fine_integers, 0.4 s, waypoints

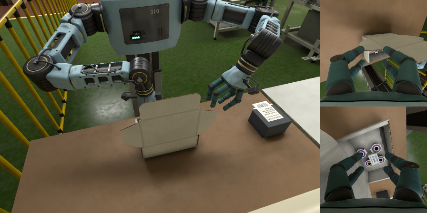R 389 -55 151, -2 11 -99, -94 33 6, 48, tips 19 -32 131, 19 32 131, -19 32 131, -19 -32 131. L 477 165 246, 1 -47 -88, -3 -88 47, 40, tips 18 28 131, 19 -28 131, -19 -28 131, -19 28 131. Base. Camera 882 -137 696, -69 16 -70, 26 97 -3
38948,-5542,15089,-17809,25283,1576,4790,1902,-3187,13118,1857,3223,13089,-1857,3213,13093,-1857,-3201,13092,47696,16526,24618,26512,-386,234,4013,1845,2838,13072,1857,-2796,13090,-1857,-2784,13119,-1857,2750,13063,0,0,0

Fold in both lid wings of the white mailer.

39394,-14882,23165,-7572,29245,4895,4806,1899,-3224,13073,1857,3221,13093,-1857,3214,13097,-1857,-3277,13096,47681,16445,24639,26527,-385,230,4044,1845,2796,13037,1857,-2797,13063,-1857,-2811,13093,-1857,2738,13042,-8,2,0
